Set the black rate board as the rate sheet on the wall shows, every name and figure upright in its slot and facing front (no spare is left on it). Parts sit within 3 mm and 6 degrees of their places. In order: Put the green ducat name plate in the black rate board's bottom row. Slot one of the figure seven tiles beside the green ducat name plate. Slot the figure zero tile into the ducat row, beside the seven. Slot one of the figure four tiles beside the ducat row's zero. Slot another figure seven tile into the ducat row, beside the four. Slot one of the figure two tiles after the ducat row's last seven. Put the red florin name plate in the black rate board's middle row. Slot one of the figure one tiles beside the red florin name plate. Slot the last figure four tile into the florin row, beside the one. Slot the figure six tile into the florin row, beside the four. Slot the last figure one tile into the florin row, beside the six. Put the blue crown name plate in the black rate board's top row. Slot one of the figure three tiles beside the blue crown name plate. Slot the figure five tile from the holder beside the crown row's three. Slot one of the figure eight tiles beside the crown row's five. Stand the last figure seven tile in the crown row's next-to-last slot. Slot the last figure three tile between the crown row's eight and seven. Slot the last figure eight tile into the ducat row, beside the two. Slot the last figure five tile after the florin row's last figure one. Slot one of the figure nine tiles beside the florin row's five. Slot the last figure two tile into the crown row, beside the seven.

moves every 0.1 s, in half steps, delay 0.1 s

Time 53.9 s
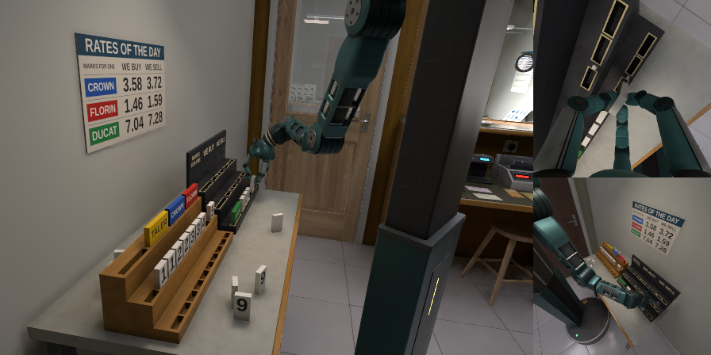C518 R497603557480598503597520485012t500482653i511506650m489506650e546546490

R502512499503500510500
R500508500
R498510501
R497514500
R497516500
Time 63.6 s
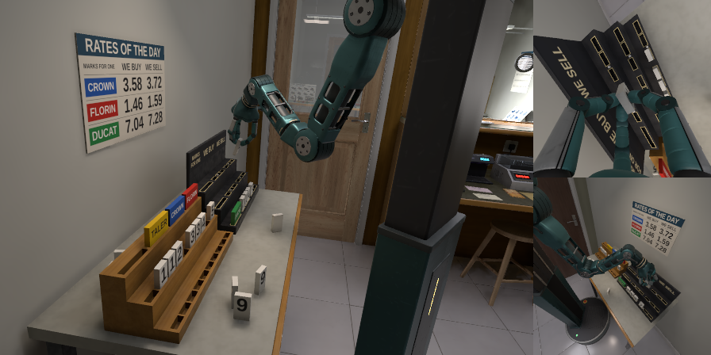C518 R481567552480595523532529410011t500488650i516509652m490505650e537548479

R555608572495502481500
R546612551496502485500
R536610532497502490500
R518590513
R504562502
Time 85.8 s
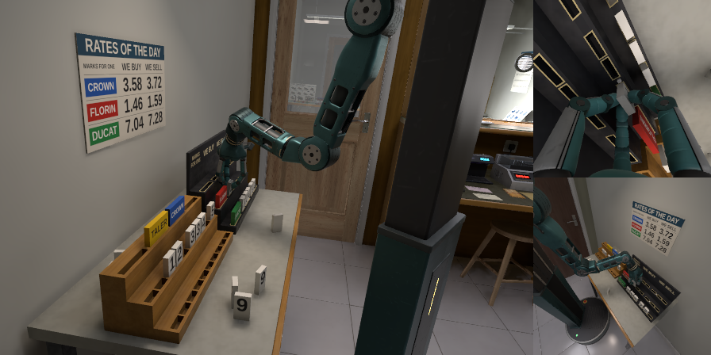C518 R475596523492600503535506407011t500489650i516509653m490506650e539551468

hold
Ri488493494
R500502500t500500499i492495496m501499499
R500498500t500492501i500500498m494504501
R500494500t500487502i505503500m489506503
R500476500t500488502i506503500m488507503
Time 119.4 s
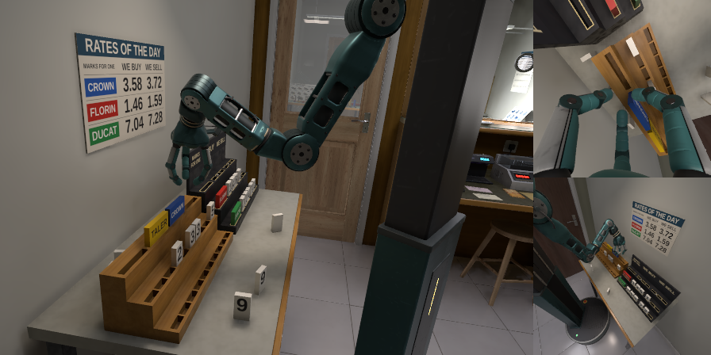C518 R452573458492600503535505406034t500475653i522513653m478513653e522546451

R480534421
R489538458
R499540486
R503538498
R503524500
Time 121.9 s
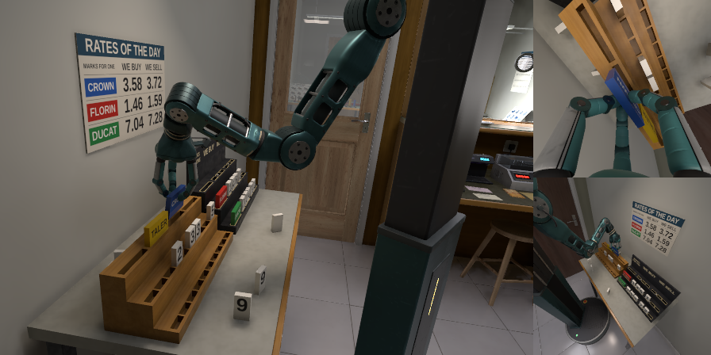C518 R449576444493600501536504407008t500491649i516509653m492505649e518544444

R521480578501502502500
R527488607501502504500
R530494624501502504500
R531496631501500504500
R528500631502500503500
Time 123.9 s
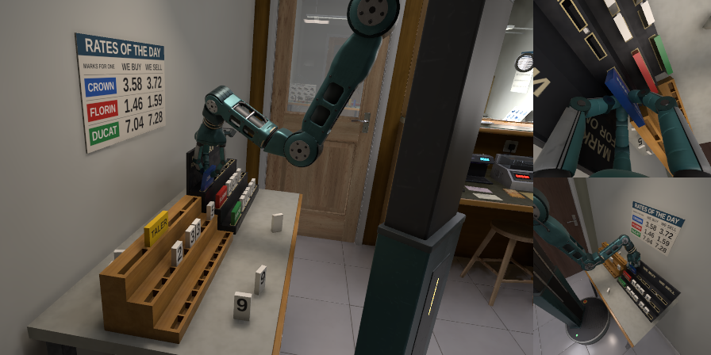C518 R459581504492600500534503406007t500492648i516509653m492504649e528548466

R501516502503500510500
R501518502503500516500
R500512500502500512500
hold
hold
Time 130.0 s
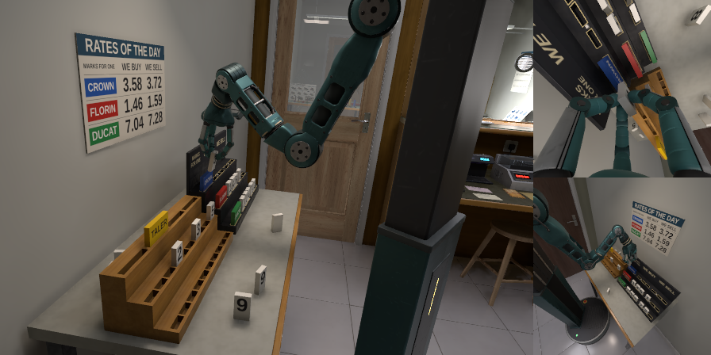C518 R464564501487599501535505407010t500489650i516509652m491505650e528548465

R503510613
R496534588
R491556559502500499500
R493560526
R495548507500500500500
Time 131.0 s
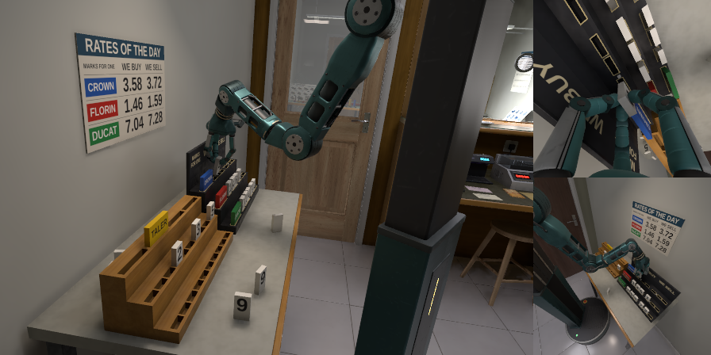C518 R464577525489599502535506407010t500489650i516509652m491505650e528546474

R496514501500502500500
R498514501
R500510500
R500512500
R497514500
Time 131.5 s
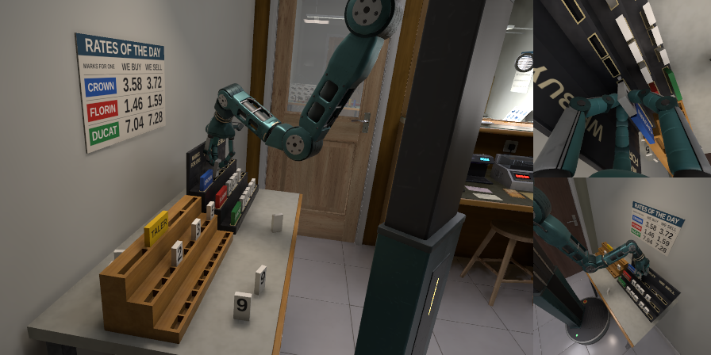C518 R463579525489599502535506406010t500489650i516509652m491505650e528546474

R497514500
R497516500501500502500
R497518500502500506500
R497518500502500509500
R497510500502500509500
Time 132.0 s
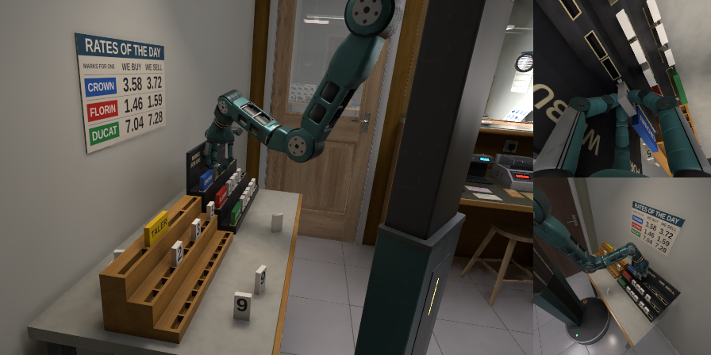C518 R462584525486599503535508406010t500489650i516509652m491505650e529547473

R500506500
hold
hold
R500504500499500498500t500502499i489494495m504498497
R500502500t500496501i496498498m497501500
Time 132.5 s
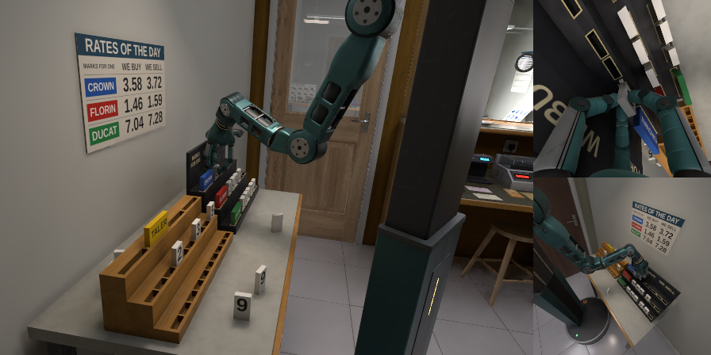C518 R462584525483599504534509407010t500489650i516509652m491505650e531548472

R500500500t500488502i503502500m490506502
R500496500t500487502i505503500m488507502
R500476500t500489501i506503500m488507502
R499458498t500495500m494503501
R503456482t500499500i501501500
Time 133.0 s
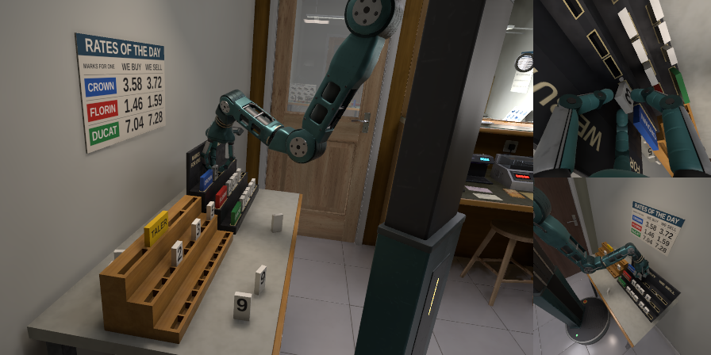C518 R462581525484599503534509406033t500475652i521512652m479512652e530547473

R509466460
R517480428m501500500
R520492400
R524506386
R523516384
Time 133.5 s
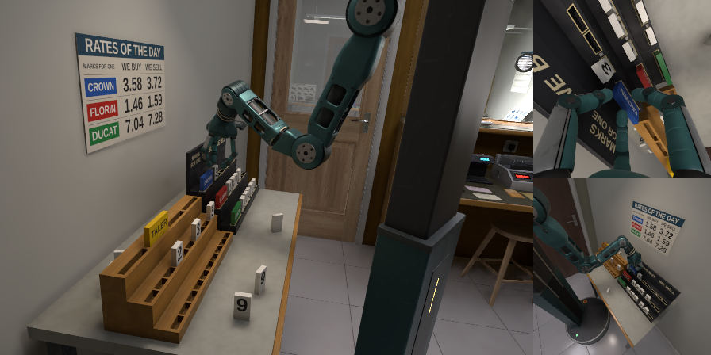C518 R465575509484599504534509406034t500475652i522512652m478513652e533549467

R517532381498502497500
R507544381
R495552394498498497500
R485552414
R487552446498498497500
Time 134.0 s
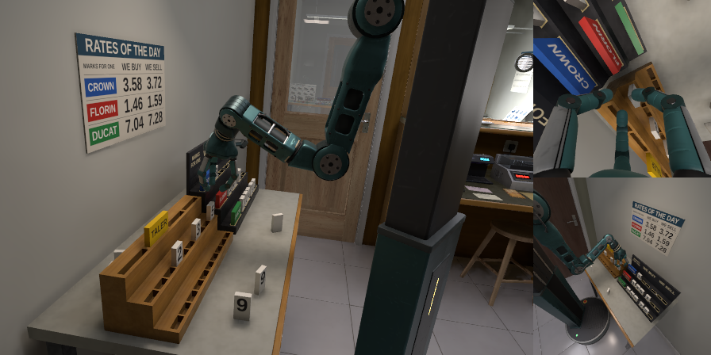C518 R468585479485599503534508406033t500475652i522512652m478512652e544553457

R493550475
R497544493
R498534497
R499518498
R502506499
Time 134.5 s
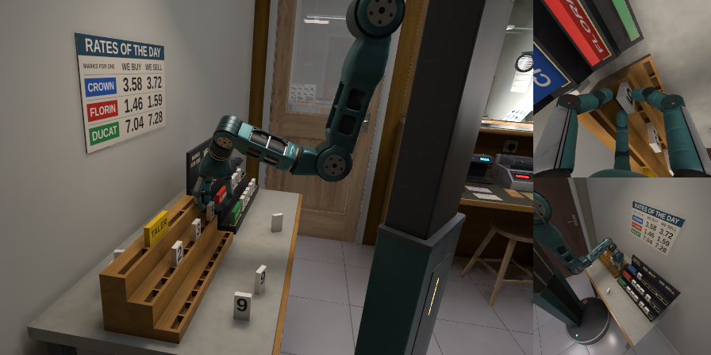C518 R466596474487599502535507407033t500475652i522512652m478512652e545553455

hold
hold
Rt500502500i498499500m502499500
Rt500508500i494496500m507496500
Rt500511500i490494500m510494500
Rt500510500i490494500m509495500
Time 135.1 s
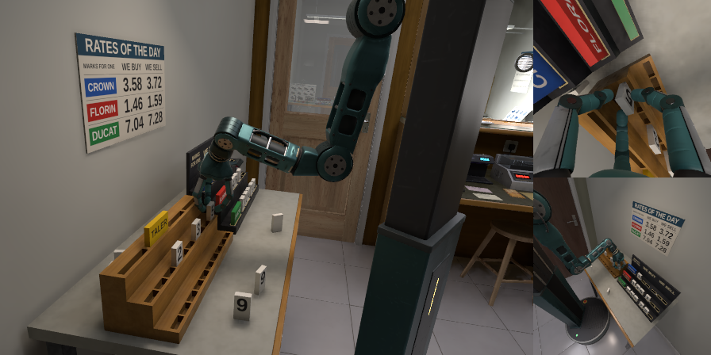C518 R466596474486599502535507407029t500478652i520511652m480511652e545553455

Rt500503499i496497498m504498498
Rt500504497i492496495m506496496
Rt500506496i489494493m509495494
R498490501
R497478500
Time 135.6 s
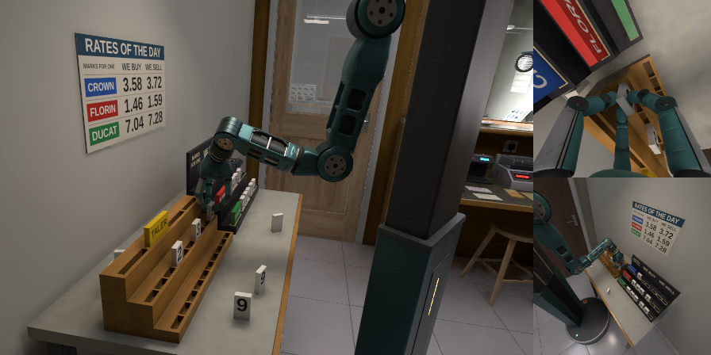C518 R466596474486599502535507407014t500485651i515509652m488507651e545553455

R497466500
R498460504i490494495
R499446518
R500432541502498499500
R504426576503498498500
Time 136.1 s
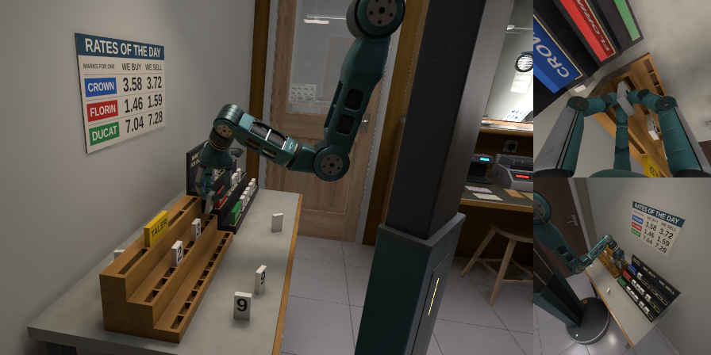C518 R466587475486599502535507407013t500487651i515509652m489506650e542552456

R509428608503500498500
R514444630502500496500
R516460638503500495500
R518468641503500495500
R516470638505500496500
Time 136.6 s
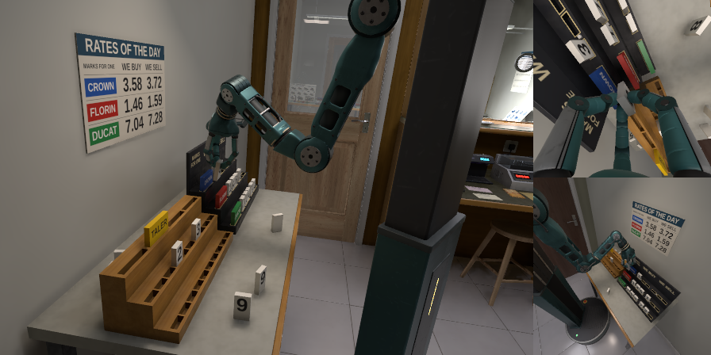C518 R468571503489599504536508407012t500487651i515509652m489506650e534550464

R512478634505500496500
R503490623
R484514589501502502500
R468536553497502505500
R468548518494500505500
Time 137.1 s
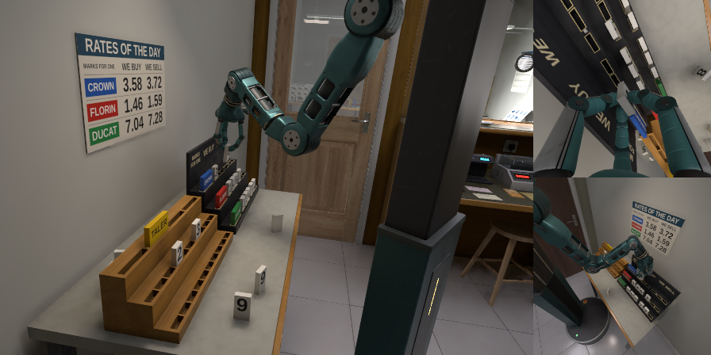C518 R470568535491599505536508407012t500487651i515509652m489506650e526544480

R476544499
R488528492500500503500
hold
hold
hold
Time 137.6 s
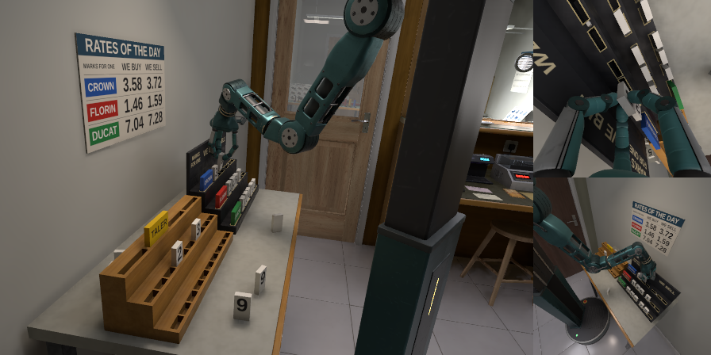C518 R465576537489599502536506407012t500487650i515509652m489506650e526543481

R499514498503500500500
R498524497505500503500
R499526496
R499518498
R500516500
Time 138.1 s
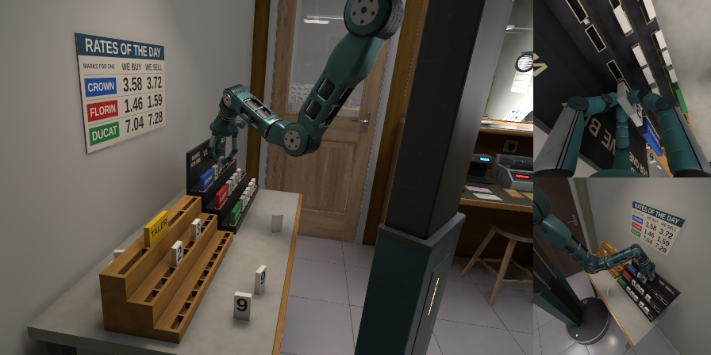C518 R465580537487599504535509407012t500487650i515509652m489506650e527545479

R500516500
R497520500500502503500
R496518498501502507500
R498512497502500506500
hold
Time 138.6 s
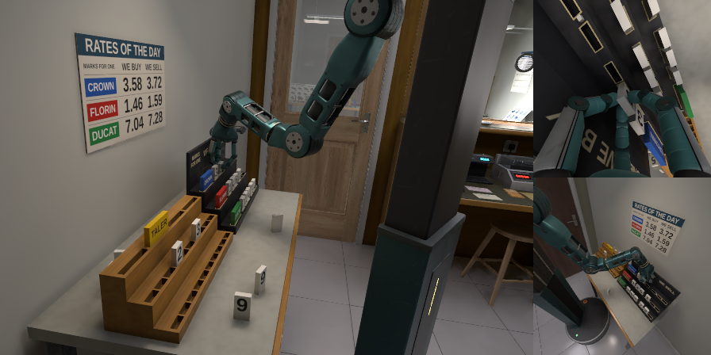C518 R464584537485599505534510407012t500487650i515509652m489506650e529546478

hold
hold
R499504498t500500499i494496497m502499499
R500502497t500493501i501500499m495503501
R502496499t500489502i506503500m490506502
R502480499t500489502i506504500m489506502
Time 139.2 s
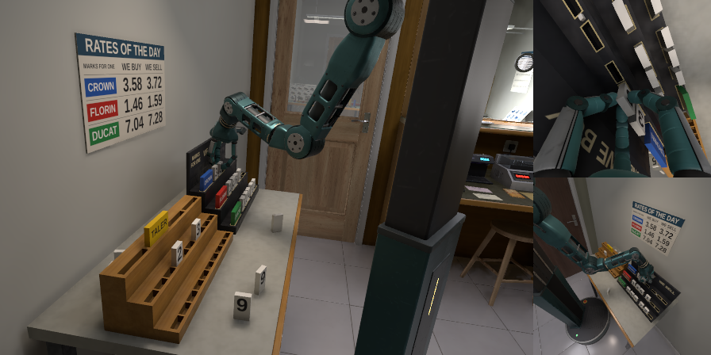C518 R464584537484599506535511407014t500485650i516509652m489507650e529546477

R500462500498502501500i506503501m491505502
R507460497495514507500t500498500i502501501m496502501
R521472491492532512500m499500500
R535490480485554520500
R545502469478572527500
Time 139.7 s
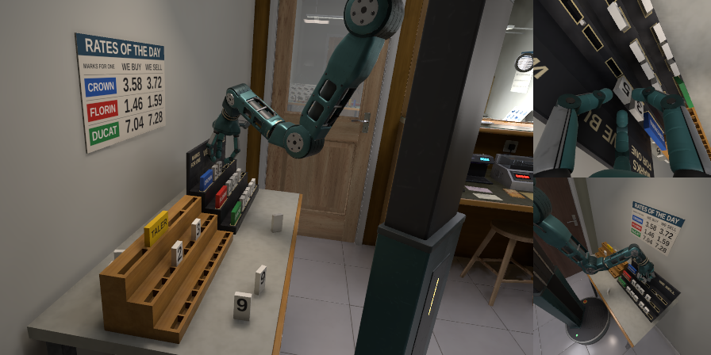C518 R466577536480598504524509403034t500475652i522513653m478513652e530546477

R550516463475584533500
R548524461473588534500
R549528458473590534500
R550530460472590532500
R547532460472590532500
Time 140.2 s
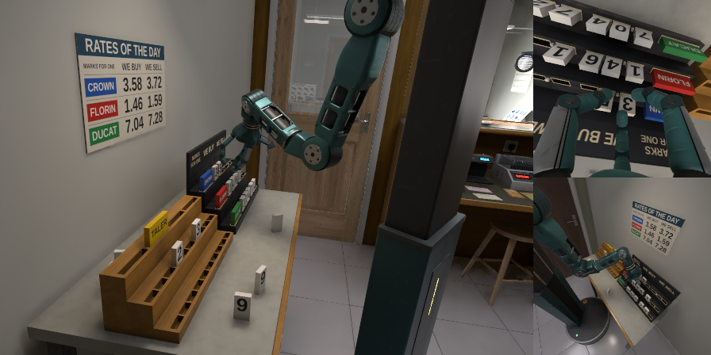C518 R478581526456589508454485413034t500475652i522512653m478513652e542551468

R543532461471590534500
R543532461471590534500
R544530462471592534500
R544528462471592531500
R544528462471590531500
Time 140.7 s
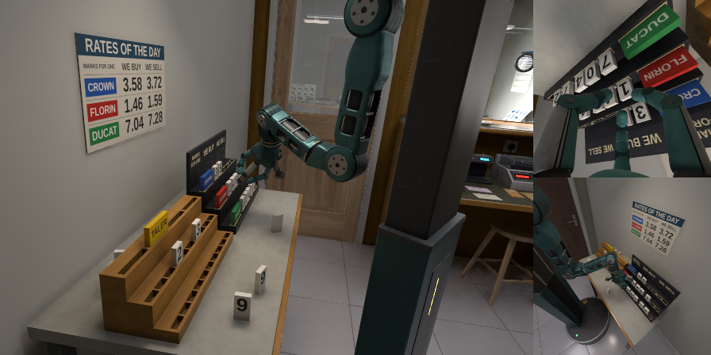C518 R489589516444578529417448479034t500475652i522512653m478513652e556554456

R544528462468590531500
R542526463466590527500
R542522463463590524500
R542520463461590521500
R541518465458590518500
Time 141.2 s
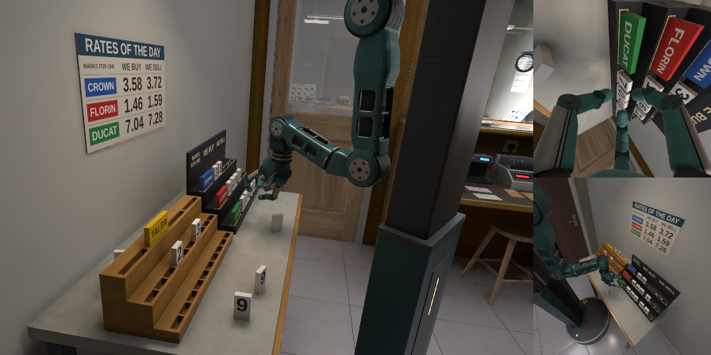C518 R501595507457577548448436556034t500475652i522512653m478513652e566553448

R542516466456590515500
R542516466453588512500
R542518466452586510500
R540518470452580508500
R538520477454568506500
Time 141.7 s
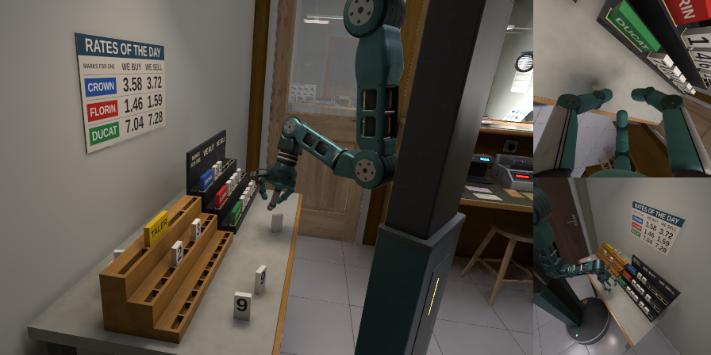C518 R512600497484591538519465592034t500475652i522512653m478513652e568552442

R527520486464546503500
R513518494476526502500
R504510499487510500500
hold
hold
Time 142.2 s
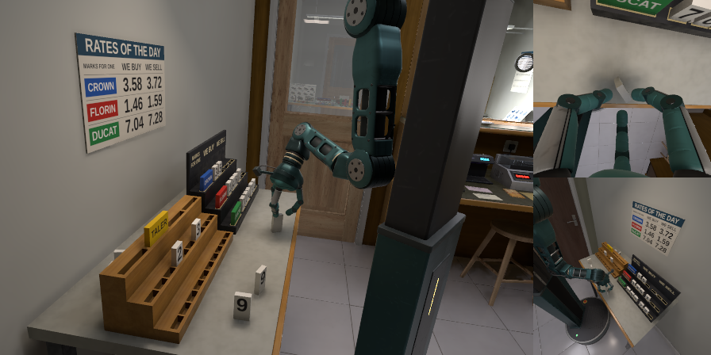C518 R519605493491598516554491584034t500475652i522512653m478513652e565552441

hold
R500518500
R498534501
R497536500499498498500
R496526501
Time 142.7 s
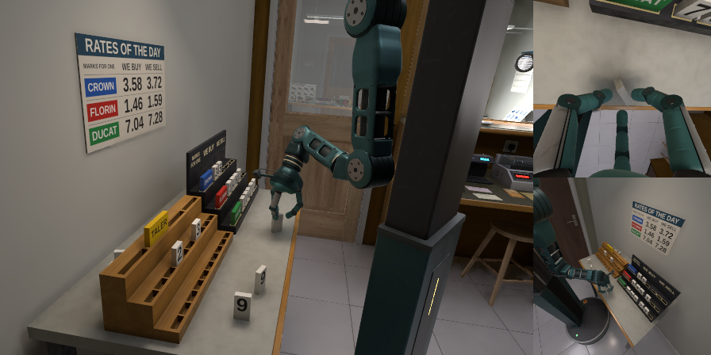C518 R519608493492598515553491584034t500475652i522512653m478513652e565552442

R498514501500500500500
R500504500
hold
hold
Rt500502500i497498500m502499500
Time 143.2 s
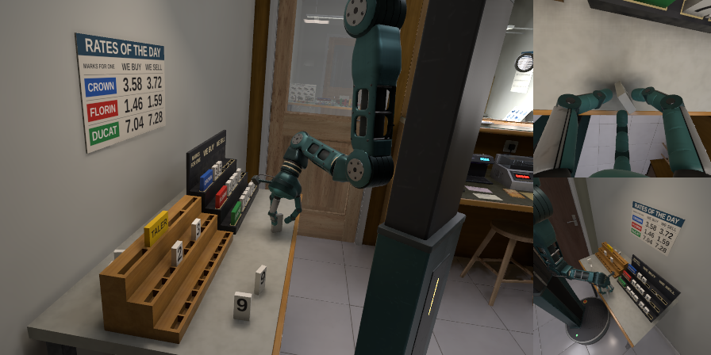C518 R518612493492598515553491584034t500475652i522512653m478513652e565552442

Rt500508500i492496500m507496500
Rt500511500i489494500m510494500
Rt500511500i495497499m510494500
Rt500505500i499499499m504497500
Rt500501499i493496497m502499498
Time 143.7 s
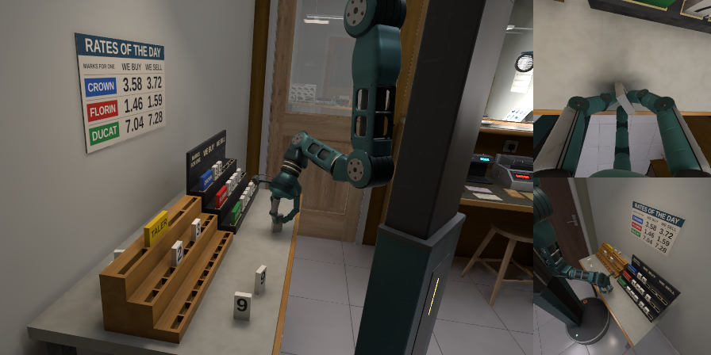C518 R518612493492599515553491584016t500485653i516509654m486508653e565552442

Rt500502497i487493494m505498496
Rt500505496i484491492m509496494
R500496500i486492493m508496496
R499484498i487493493m508495495
R497472500504496499500t500505498
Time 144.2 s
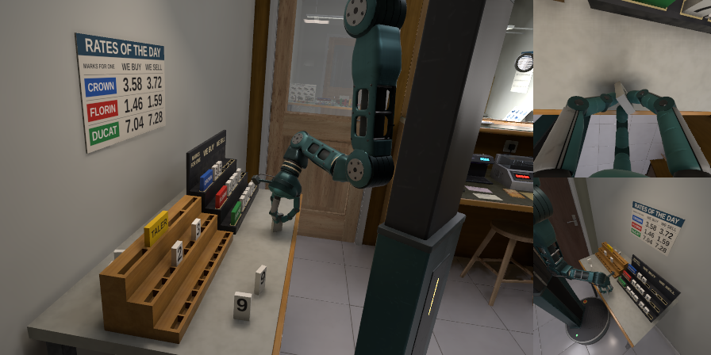C518 R518611493492599515553491584013t500486651i515508653m488507651e565552442

R492468506514480499500
R487472516527464499500m507496496
R478474527539444497500
R473476534547430495500
R468474541551420493500
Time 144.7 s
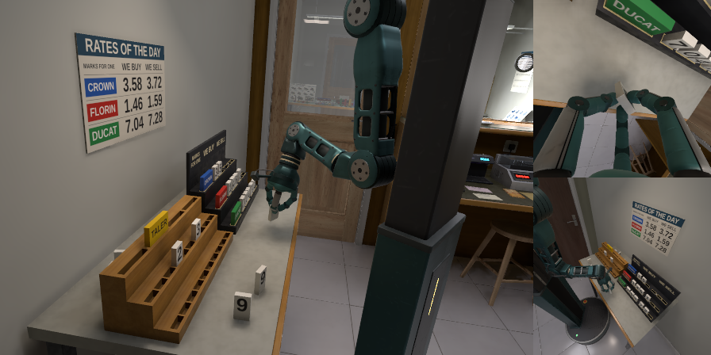C518 R514604498486593533525471592013t500486651i515509653m488507650e566552442

R470474542549416491500
R468472543547412488500
R468472546543412483500
R466470547541412480500
R466466550537410478500
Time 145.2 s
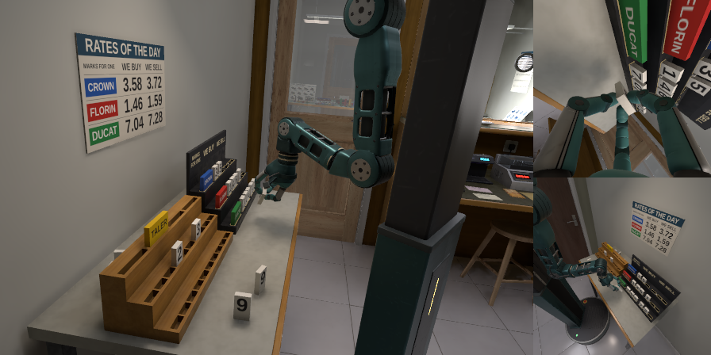C518 R506596510460578549455437563013t500486651i515509653m489507650e566553446

R464462552533410474500
R463460553530410471500
R461462554529410469500
R461466554528410468500
R457466552528410465500
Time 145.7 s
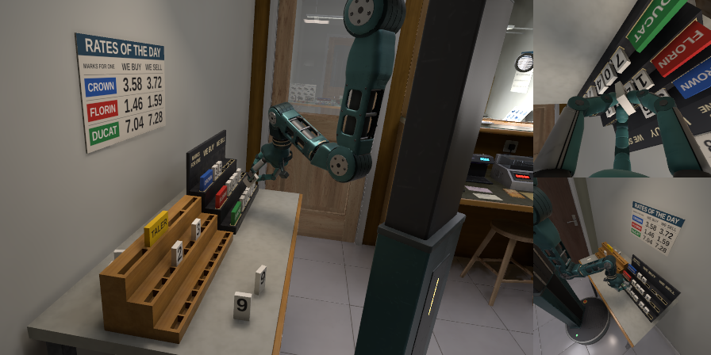C518 R496587523445578531417445489013t500486651i515509653m489507650e556554456

R456466551528410465500
R453468550525410464500
R452472552525410464500
R450476553525410464500
R452480549525412464500
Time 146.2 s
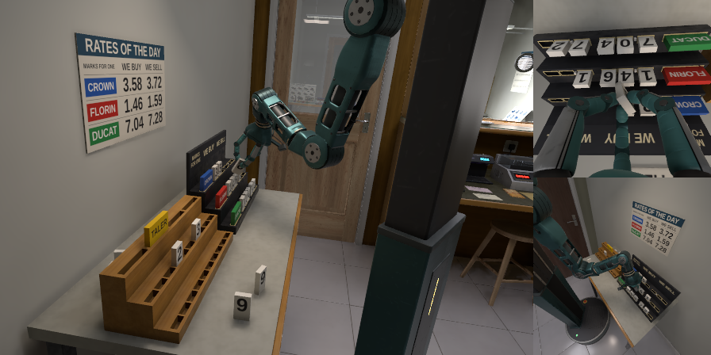C518 R484579536457590508444481419013t500486651i515509653m489506650e542551472

R448482544524410466500
R445486534521410465500
R445490524519418469500
R447496514516430475500
R461506503509450483500
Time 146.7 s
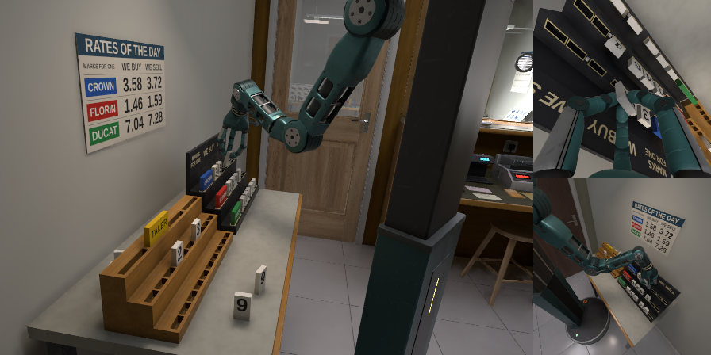C518 R471576546483599502516505401013t500487651i515509653m489506650e529544484

R476512499504470492500
R490510498500486497500
hold
hold
hold
